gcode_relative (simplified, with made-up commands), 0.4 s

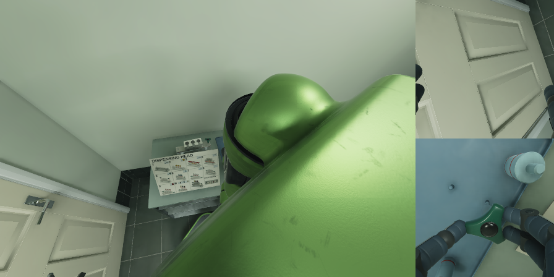R 206 -511 96, 0 0 -100, 16 99 0, 37, tips 0 -27 145, 12 26 147, -12 27 146. L 427 422 208, 68 18 -71, -68 -18 -71, 126, tips 0 75 145, 12 -74 147, -12 -74 147. Base. Head -52 55. Camera 76 -57 1014, 35 -45 -82, -79 -61 0

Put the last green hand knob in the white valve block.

T1 G91 G1 X0.6 Y0.0 Z3.8 A0.0 B0.0 C0.0 S21.7
